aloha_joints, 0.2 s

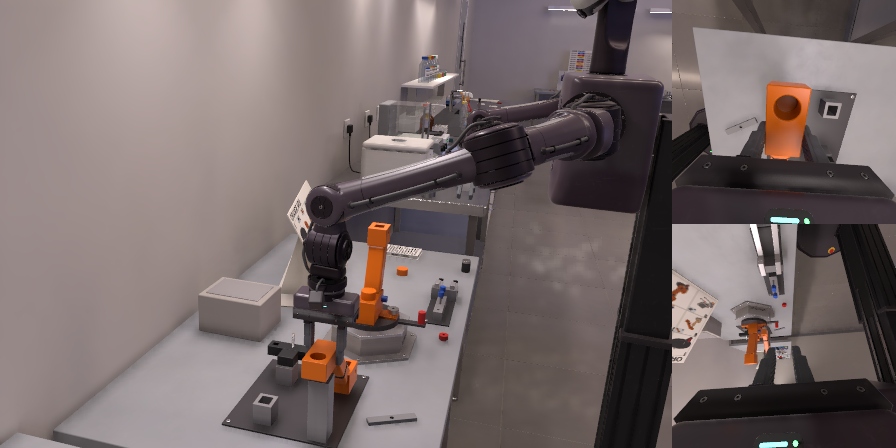R joints 38 86 -52 98 -70 50 8, 374 -309 1097, -7 82 -57, -100 -9 0, 23. L joints 84 68 -107 69 -68 6 8, 469 522 966, 0 0 -100, 100 9 0, 46. Torso joints 876. Base. Camera 98 1473 1525, 34 -90 -29, -93 -36 4
[1.466, 1.182, -1.874, 1.207, -1.180, 0.098, 0.138, 0.42, 0.667, 1.504, -0.902, 1.714, -1.228, 0.873, 0.136, 0.21, 0.876, 0.000, 0.000, 0.000]

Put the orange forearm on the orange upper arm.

[1.480, 1.193, -1.868, 1.220, -1.198, 0.096, 0.137, 0.33, 0.666, 1.504, -0.903, 1.715, -1.226, 0.873, 0.136, 0.21, 0.876, 0.000, 0.000, 0.000]
